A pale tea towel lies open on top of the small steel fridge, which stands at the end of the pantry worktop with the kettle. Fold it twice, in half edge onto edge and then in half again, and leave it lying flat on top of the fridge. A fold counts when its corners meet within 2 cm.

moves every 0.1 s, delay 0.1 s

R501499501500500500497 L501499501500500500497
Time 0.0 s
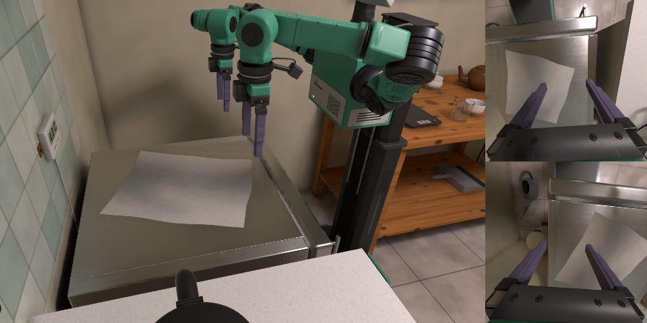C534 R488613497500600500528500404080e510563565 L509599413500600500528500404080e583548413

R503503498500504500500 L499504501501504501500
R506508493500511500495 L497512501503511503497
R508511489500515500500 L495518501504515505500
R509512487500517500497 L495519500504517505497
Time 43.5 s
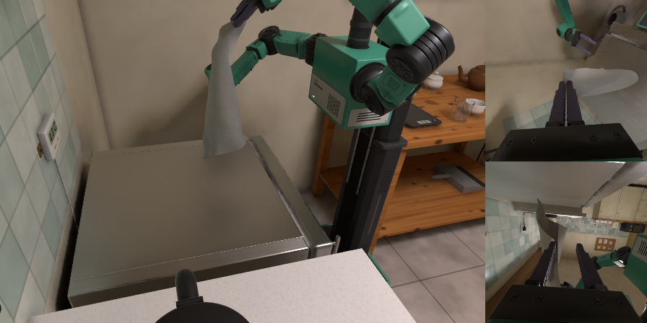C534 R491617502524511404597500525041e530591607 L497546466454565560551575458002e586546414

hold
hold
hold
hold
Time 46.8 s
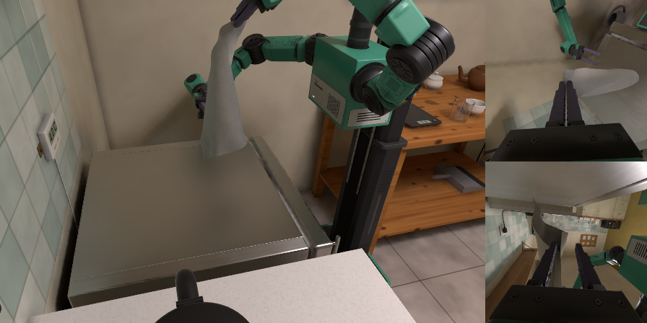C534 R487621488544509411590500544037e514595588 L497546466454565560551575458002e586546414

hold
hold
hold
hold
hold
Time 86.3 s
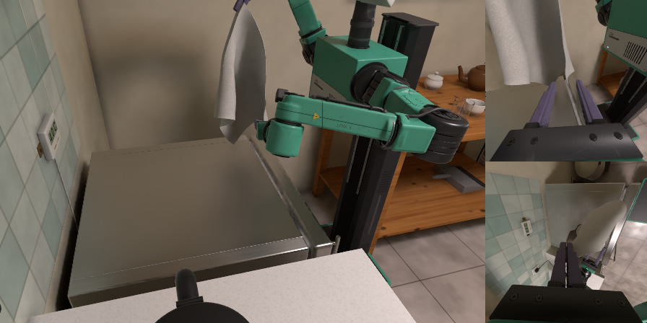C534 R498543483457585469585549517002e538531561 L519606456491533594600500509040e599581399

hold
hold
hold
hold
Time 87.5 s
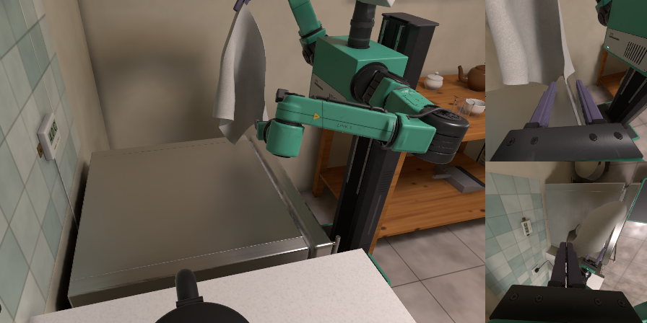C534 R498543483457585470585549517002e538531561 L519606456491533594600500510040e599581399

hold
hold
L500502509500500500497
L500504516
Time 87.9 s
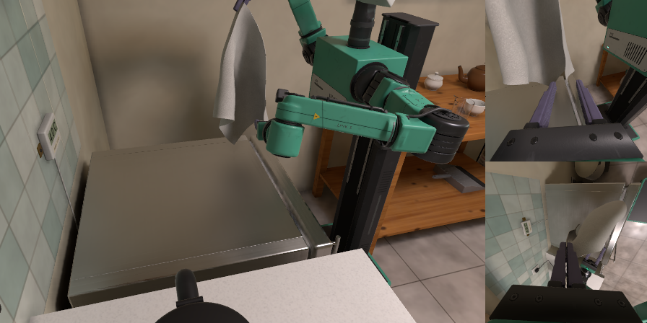C534 R498543483457585470585549517002e538531561 L519607457491533594600500510040e598581399

L500505519
L499506520
L499506520
L500505519500500500497
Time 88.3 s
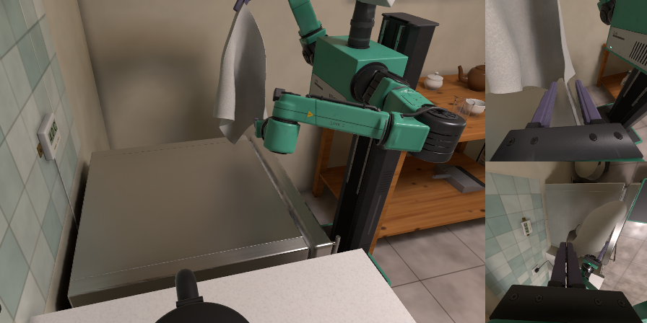C534 R498543483457585470585549517002e538531561 L518610465491533594600500509037e597581399

L500505519
L500505517
L500503511
hold
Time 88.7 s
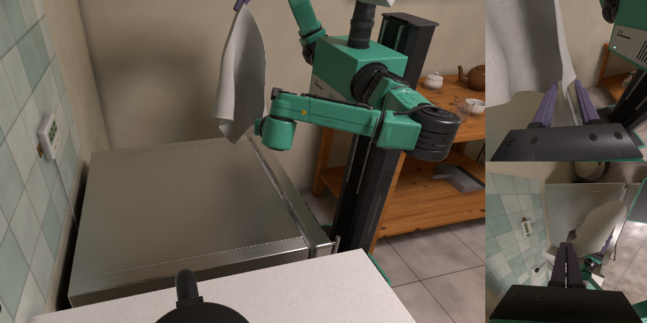C534 R498543483457585470585549517002e538531561 L518612472491533594600500509034e595580399

hold
hold
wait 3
L501499501500500500466
hold
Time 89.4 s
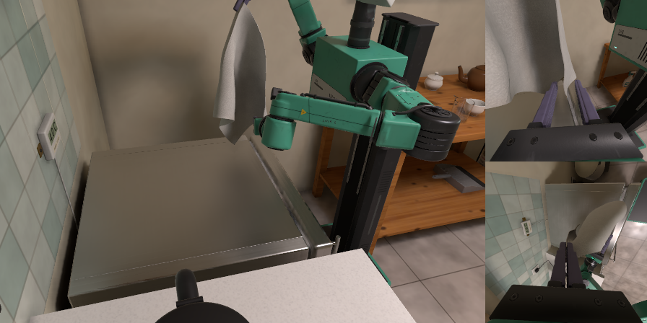C534 R498543483457585469585549517002e538531561 L518612472491533594600500509034e595580399

hold
hold
hold
hold
R501501502 L501497497498500500500
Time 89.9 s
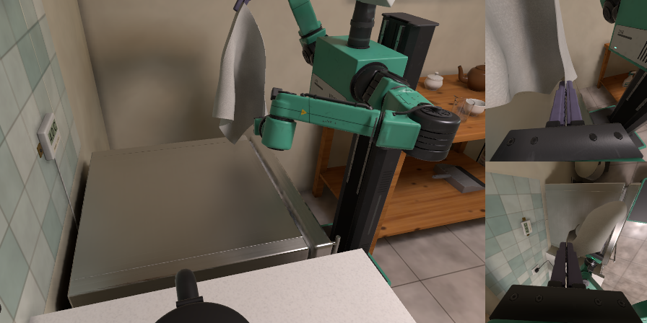C534 R498543483457585469585549517002e538531561 L518612471491533594600500509002e595580399

R501504502501500500500 L501490488494499500500e506493501
R501507502502500499500 L501484479489498500500e510491501
R501510502503500498500 L502480472486497499500e511493501
R500513503503500498500 L502479469484496499500
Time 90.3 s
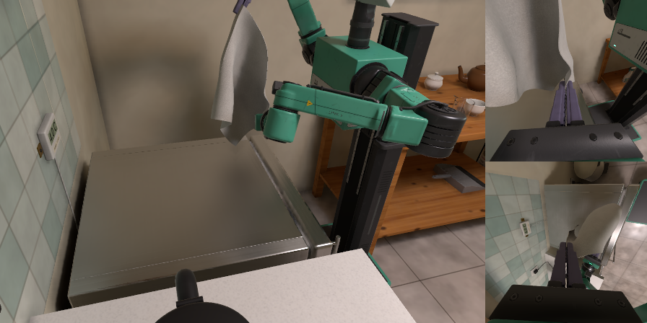C534 R498546483458586471586548518002e537531561 L518607464489544589599501512002e599578400

R499514504503500498500 L501479469483496499500
R499514505503500497500 L501480470482497498500
R499515505504500497500 L500480471482497498500
R499515505504500497500 L499481471482496499500
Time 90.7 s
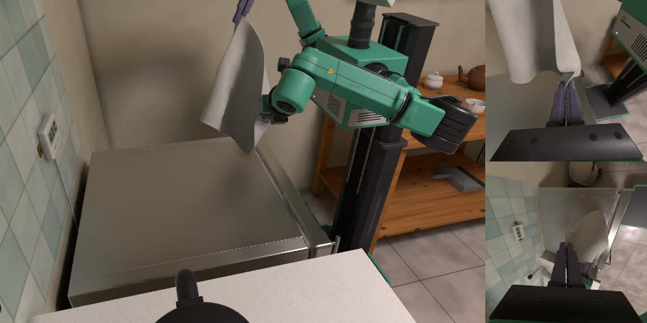C534 R498552484462589476588543521002e535532561 L519598450485565575598502517002e600574400

R500514504503500497500 L500482472482496500500
R500515504503500497500 L500483473482496500500
R499515505503500497500 L499484474482496500500
R498516506504500497500 L498485475482496500500
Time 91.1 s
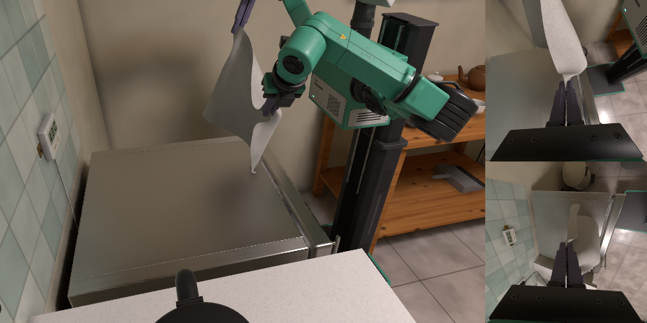C534 R497559486466592481590538523002e533534561 L518591437482582554597507522002e598568402

R497516506504500496500 L498485476482496500500
R497516506503500496500 L498486476483496500500e492488504
R497517506503500496500 L498486476483495500500e492489504
R497517507504500497500 L497487477482495500500
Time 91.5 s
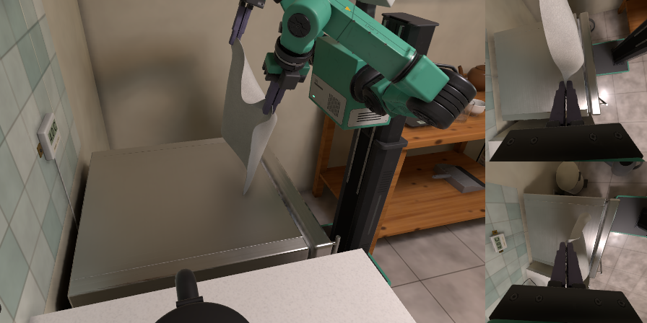C534 R495567488471595486592532525002e530536561 L517585426480593530596512525002e595562404

R497517507504500497500 L497487478482496501500
R497517507504500496500 L497487479482497501500
R497517506504500496500 L497488480483496501500
R497513505503500497500 L498491484486497500500
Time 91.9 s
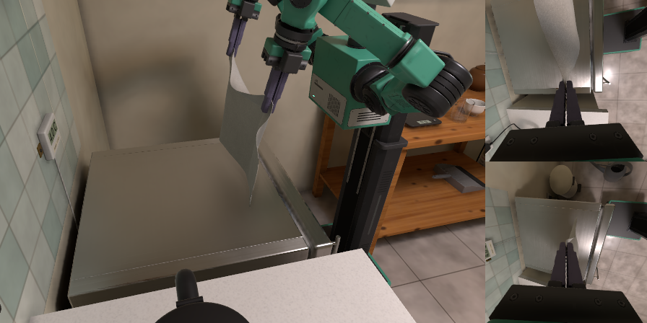C534 R493575490476597492593525526002e527538561 L516579416478598503594520527002e593557406

R499507503 L500494492493499500500
hold
hold
hold
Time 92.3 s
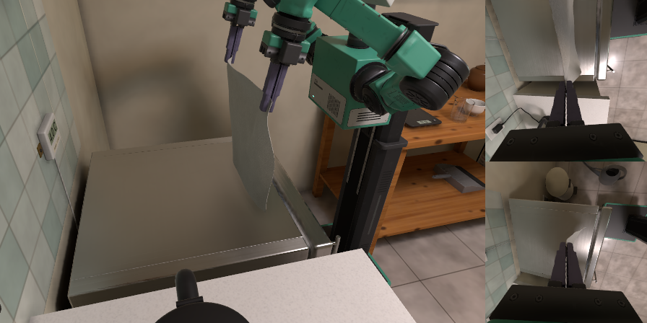C534 R493578491478597494594523527002e527538561 L516577412479598494594522527002e592556407

hold
L500500502
hold
hold
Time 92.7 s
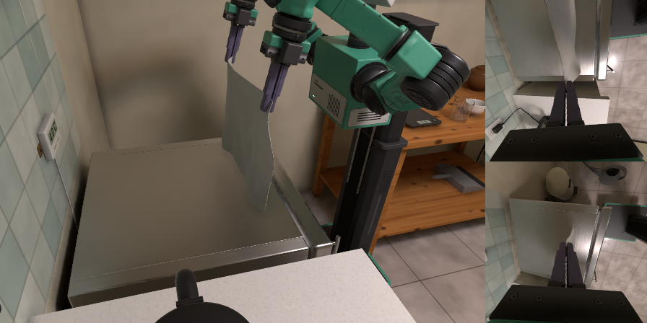C534 R493578491478597494594523527002e527538561 L515577412479598494594522527002e592556406

hold
hold
hold
hold
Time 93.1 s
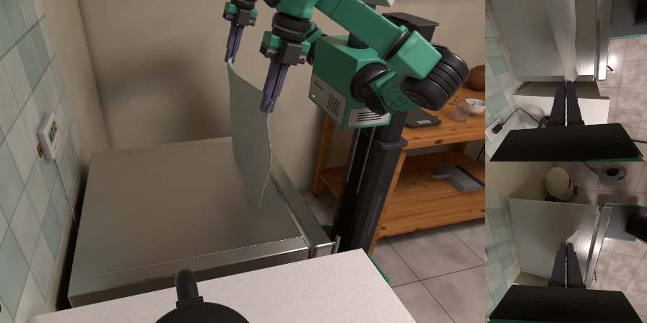C534 R493578491478597494594523527002e527538561 L516577412479598494594522527002e592556406

hold
hold
hold
hold
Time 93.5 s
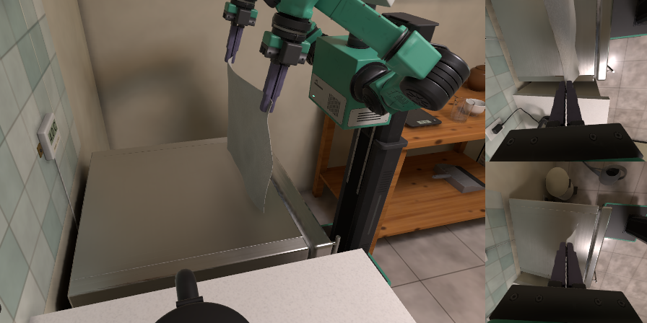C534 R493578491478597494594523527002e527538561 L515577412479598494594522527002e592556406

hold
hold
hold
hold
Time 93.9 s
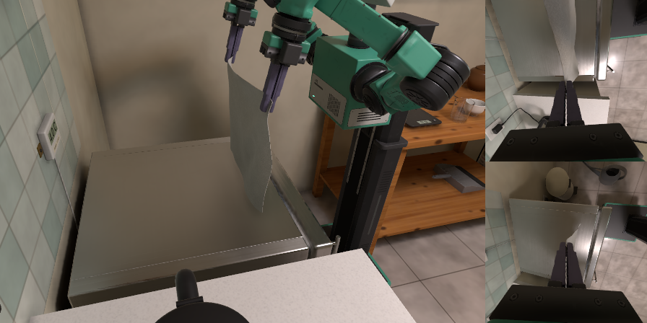C534 R493578491478597494594523527002e527538561 L515577412479598494594522527002e592556406

hold
hold
hold
hold
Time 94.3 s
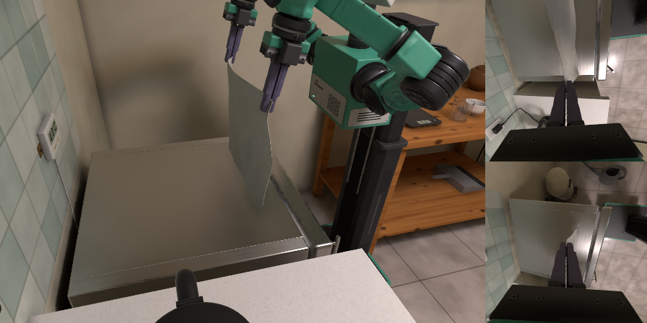C534 R493578491478597494594523527002e527538561 L515577412479598494594522527002e592556406

hold
hold
hold
hold
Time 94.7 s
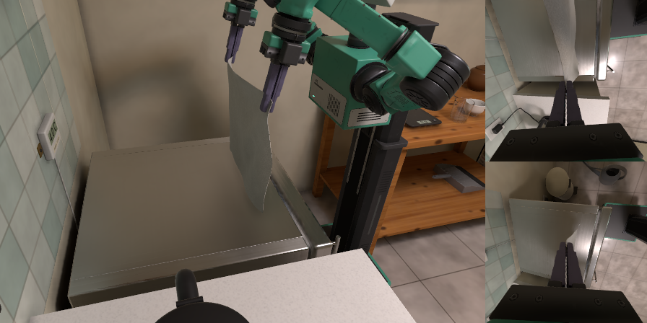C534 R493578491478597494594523527002e527538561 L515577412479598494594522527002e592556406

hold
hold
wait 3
R490505500502500500500e499501491 L490505498
R478511497503500500500 L478511495
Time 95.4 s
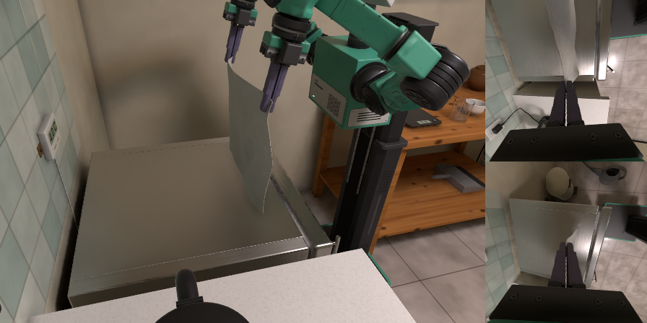C534 R492578491478597494594523527002e527539560 L515578412478597494594522527002e591556407

R470516494503500500500 L471516493500500499500
R468519494503500500500 L469518492
R470520494 L470519492
R472520494 L472520493e479504503
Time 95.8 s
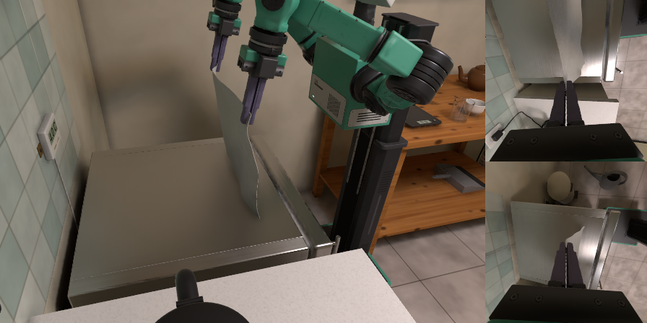C534 R479586488479598499594520528002e522544551 L502585408481598495594520527002e582554409

R474521494 L473521494
R473523494500500502500 L472522494499500502500
R472524494499500503500 L472524493499500503500
R473525493499500503500 L473525493499499504500
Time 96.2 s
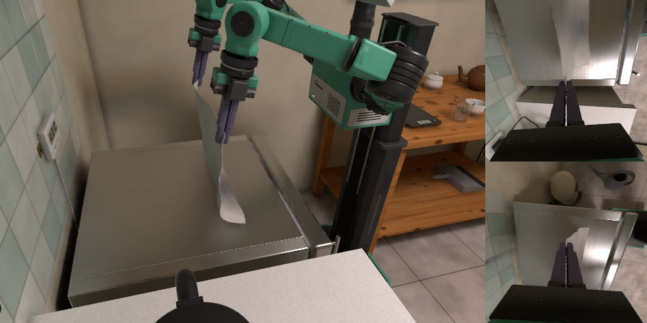C534 R467596484478598500594521528002e518551544 L490595405480598494594521527002e573556411

R475525494498500505500 L475525494498500506500
R475525494497500508500 L475525494497500508500
R476526494497500509500 L476525494497500510500
R477527494497500510500 L476527495498500510500
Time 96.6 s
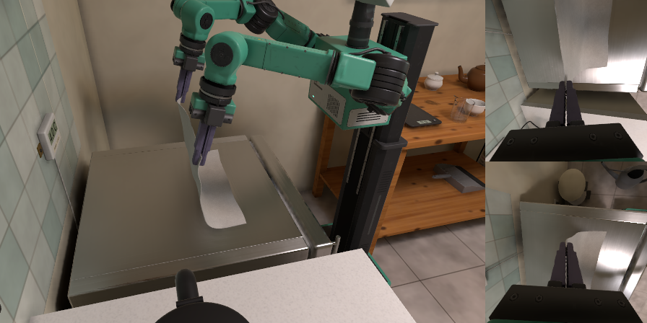C534 R455607481470595497592529527002e515557541 L478607401472596492592529526002e569560411

R477528495497500509500 L476528495498500509500
R477528495498499508500 L477528494497500509500e492508501
R480527495498499507500 L480526495498500508500e492506502
R484522496498500507500 L484522497498500507500e492504503
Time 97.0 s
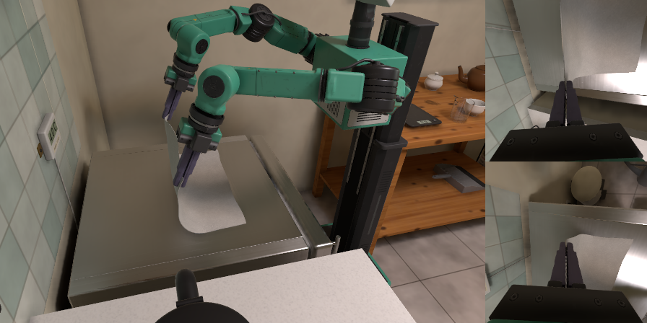C534 R446618478460592495588540527002e513562540 L469618399462592489588540525002e567563411

R492512499 L492512499e494501503
R499503501499500502500
hold
hold
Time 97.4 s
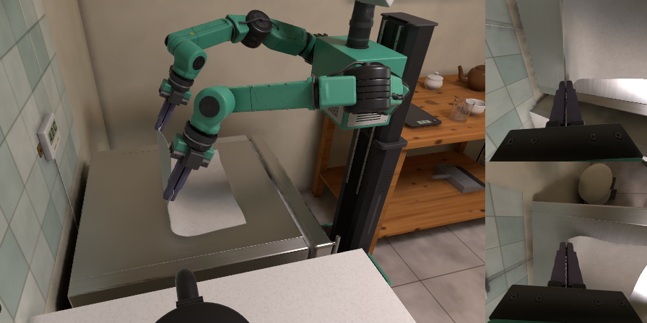C534 R441625477455589493585545526002e512565539 L464625397456589487586545525002e565564412

hold
L500500501
R500500501
hold
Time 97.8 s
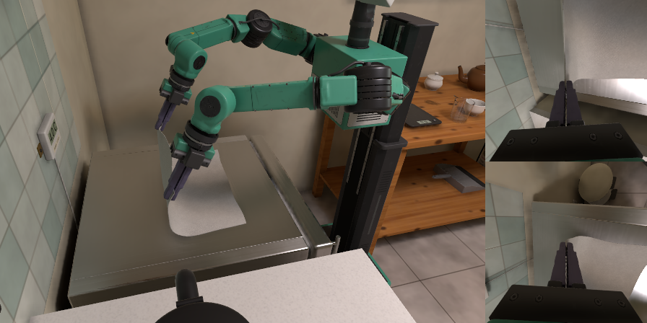C534 R441625477455589493585545526002e512565539 L464625397456589487586545525002e565564412

hold
hold
R512499505499500502500 L511499503499500502500
R523500508498500504500e501482523 L522500505499500504500
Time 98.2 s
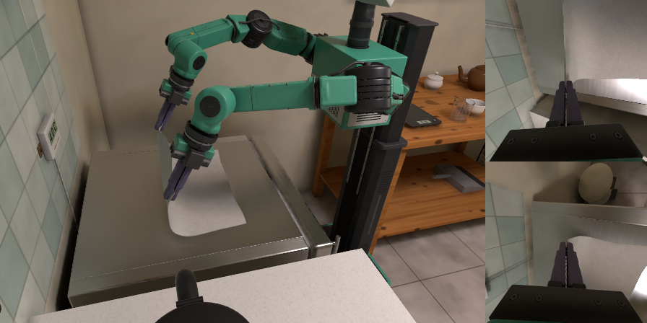C534 R441625477455589493585546526002e512563541 L464625397456589487585546525002e567564410

R533500509498500506500e504480525 L531500508498500506500e536497485
R537502510498500507500 L535503509498500508500e540500485
R535507510498500508500 L533507509498500508500e540510485
R530511509498500508500e504491512 L529511508498500508500e537522486
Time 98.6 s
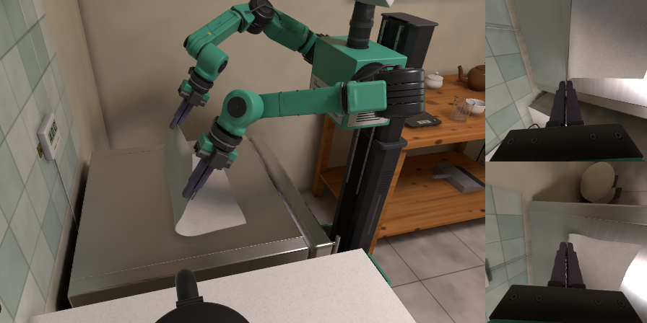C534 R455626480445583489579556524002e515553551 L478626401447583484580555523002e585565403

R525513507499500508500e499501509 L524514506498500508500
R523516505499500507500e487522514 L520514506498500508500
R522517504499499507500e474556525 L519514505498500508500
R517513505498500508500e476571526 L517514506498500508500
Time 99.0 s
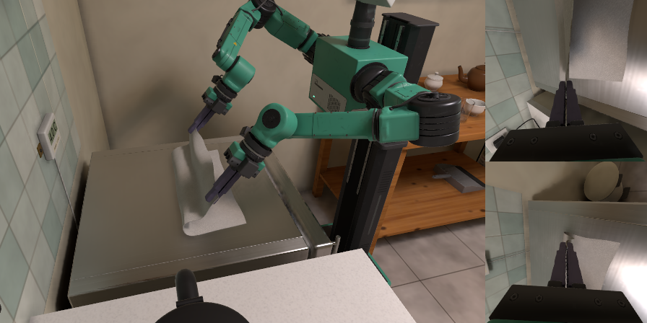C534 R467633482437576486572565524002e509564559 L488632403437576482573565521002e600579400

R513512507497501509500e487566520 L516514506497500507500
R514514506497501508500 L516515504497500507500
R515515505498501508500e500551508 L516515503498500507500
R514515504499500507500e503545505 L514514503499500507500
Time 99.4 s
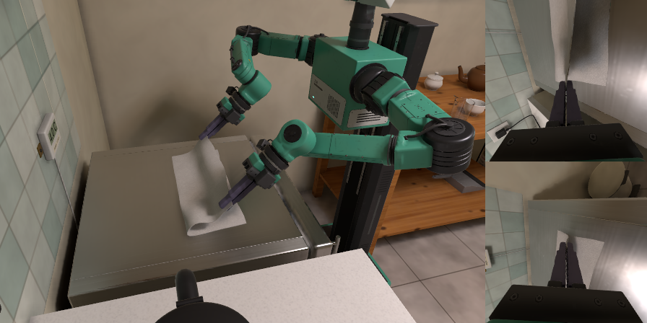C534 R473639485428568483564574521002e506589565 L495639405429568479565574519002e610592401

R512514504499500506500e505535504 L512513503498500506500
R511513503499500506500e506529503 L510513504498500505500e516523508
R508510503499500505500e505522502 L508509503499500504500e513523510
R505505502 L504504502
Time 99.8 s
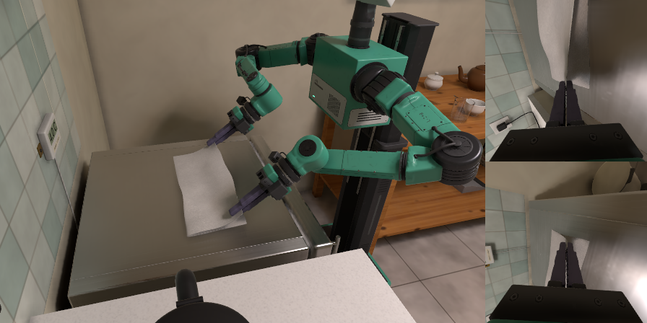C534 R478645486422561482558579519002e508602567 L500645406424561478559579517002e618601405

hold
hold
hold
L501499501500500501500
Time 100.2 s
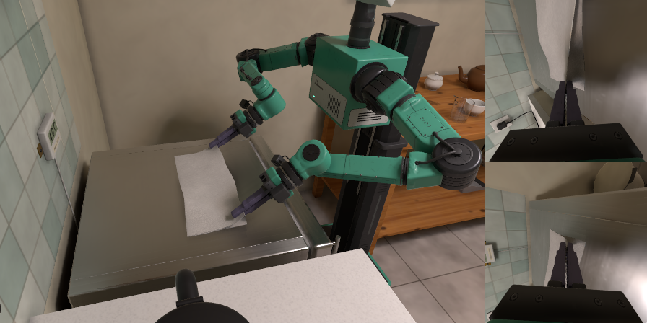C534 R479646486422560482557580519002e509602567 L500646406424561478558580517002e618602405

R501499501499500500515 L501499501500500501515
hold
L501498501
hold
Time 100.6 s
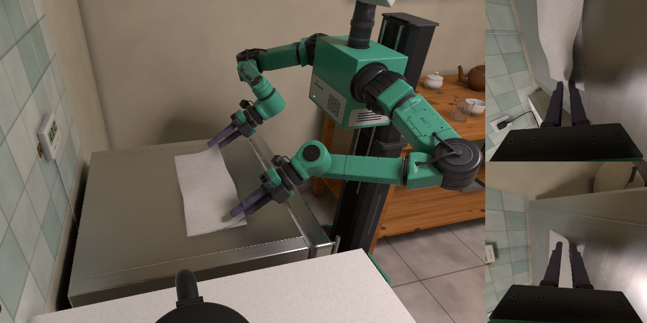C534 R479646486422560482557580519017e509602567 L500646406423560478558580517017e618602406

hold
R505499502 L505499502
R511499504e502506500 L511498503
R515498505e503509500 L516496504e517517514
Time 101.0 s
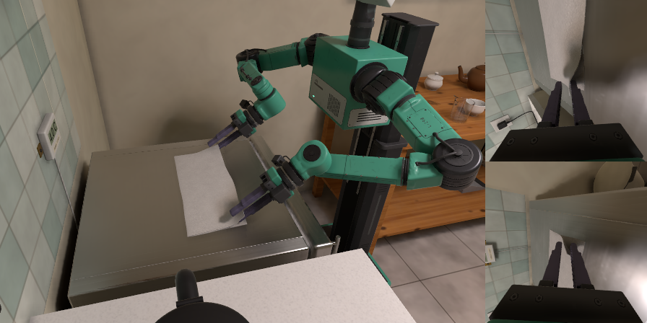C534 R480646486422560482557580519017e509603568 L501646407423560478558580517017e621604407

R516496505e502507499 L517496505e518517516
R512496504e501504499 L512497503e512518515
Re501502499 Le504526516
L500499501e499532519
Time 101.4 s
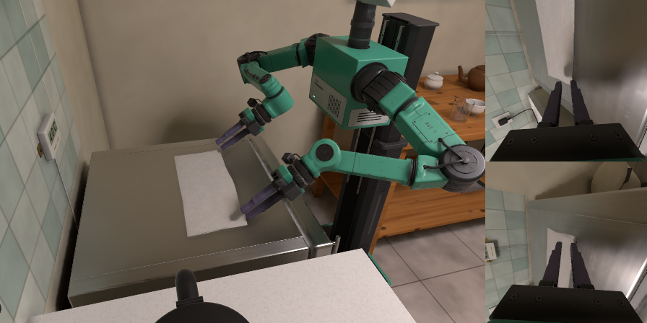C534 R486644488422559482557580519017e510605568 L507645408423560478557580517017e626614415

Le496533522
Le494534525
Le491534528
Le488533530
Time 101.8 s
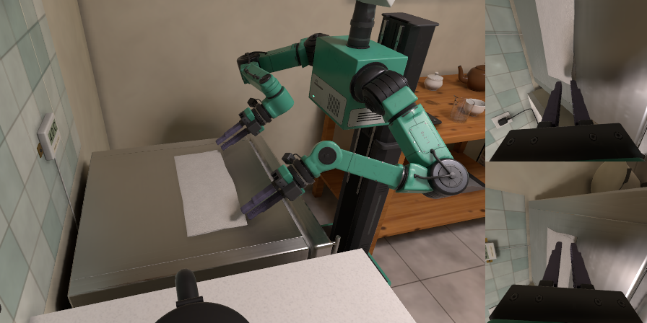C534 R485645488422560482557580519017e510605568 L507645408423560478557580517017e624629426

Le484530532
Le481528534
Le479525536
L501499501e476522537
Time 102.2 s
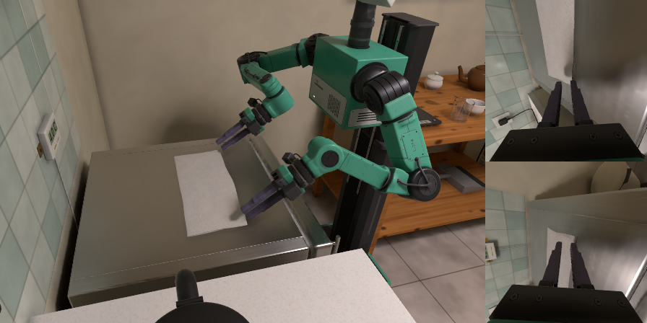C534 R485645488422560482557580519017e510605568 L507645408423560478558580517017e616641441

Le473518537
Le471514537
Le468510537
Le467506537
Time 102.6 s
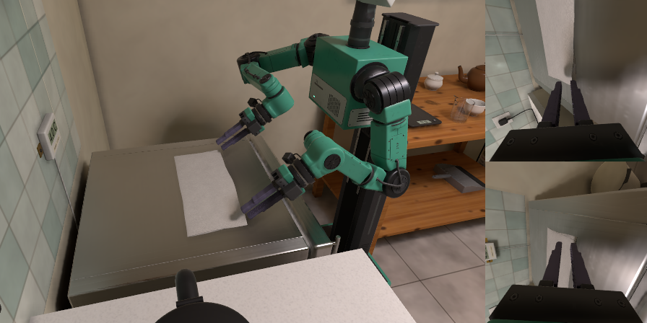C534 R485645488422560482557580519017e510605568 L507645408423560478557580517017e604648458

R502498501501500500503 L501497501499500499504e467502533
R507491502501500498500 L506492502500500498500e476500515
R511483503501500495513 L510485503501500495513e485500495
R511475502502501491500 L510475503503500491500
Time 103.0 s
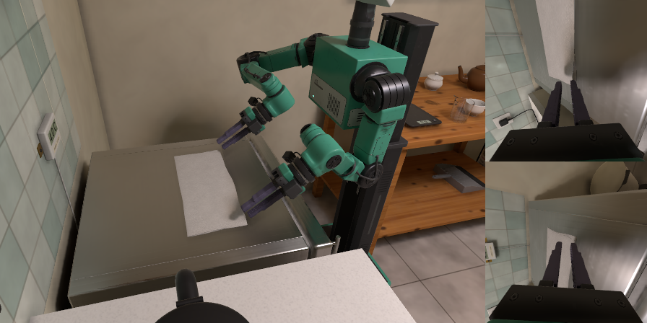C534 R487642488423562482559579519029e509604567 L508643409424562478559579517017e594648465

R508471501504500488507 L509470502504500488500
R502479497507496489500 L509472500507500489500e464491461
R498487493510492491505 L510477500510501492500e486489449
R498492490510489493500 L511482500512501495500e511487443
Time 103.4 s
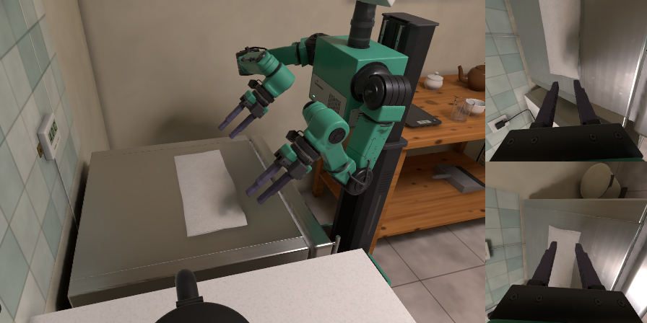C534 R489633488435574486569566528042e507599564 L512631409434574484570568523030e582645447

R499494488510487496503 L511487499513501497500e519486451
R499496488510485497500 L510489500514502498500e516486464
R498497490510485497504 L508491501513502499500e513488473
R497498490510485498500 L506491501513501500500e510490480
